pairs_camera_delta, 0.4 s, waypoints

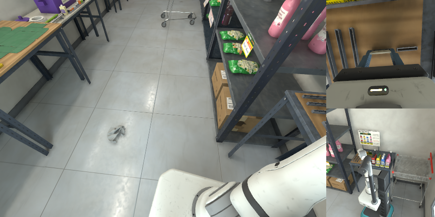R 749 71 568, 34 60 72, -11 79 -60, 55. Base. Camera 1413, 0 -61 -79

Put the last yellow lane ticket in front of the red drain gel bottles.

position x=-4 y=-12 z=-20 grip=-7 | base forward=+0 left=+0 turn_left=+0.0
